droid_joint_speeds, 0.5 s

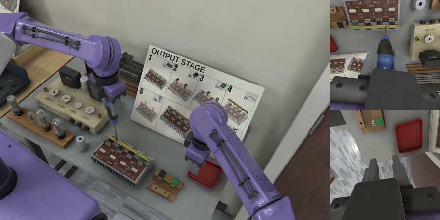R joints 99 63 85 121 -49 -110 2, 430 -221 971, 0 0 -100, 100 3 0, 30. L joints 112 36 84 114 -37 -108 -80, 412 72 1041, 2 -1 -100, 19 98 0, 29. Torso joints 734. Base. Camera 10 -355 1709, 55 33 -76, 56 -83 4

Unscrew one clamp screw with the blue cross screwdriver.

[0.00, 0.00, 0.00, 0.00, 0.00, 0.00, 0.00, 0.68, 0.46, -0.13, -0.47, -0.03, 0.14, 0.41, 1.89, 1.00, 0.001, 0.000, 0.000, 0.000]
